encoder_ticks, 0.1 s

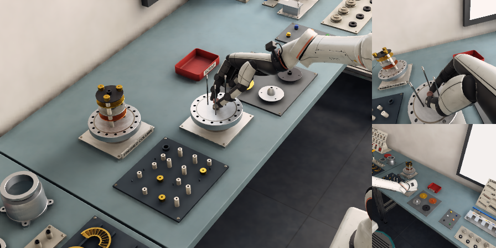R joints 37 0 119 56 52 -52, 606 -134 84, 34 64 -69, 88 -47 0, 2, tips 22 49 176, 23 82 178, 10 64 89, -14 60 80, -31 59 73. Torso joints 335. Base. Camera 3 968 1079, 41 -63 -66, -86 -51 -5
2465,2044,3401,2686,2644,1453,2,22,49,176,23,82,178,10,64,89,-14,60,80,-31,59,73,335,0,0,2048

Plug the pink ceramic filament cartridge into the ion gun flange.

2466,2045,3404,2690,2641,1448,0,23,62,173,25,66,173,10,63,89,-14,61,79,-30,59,73,335,0,0,2048
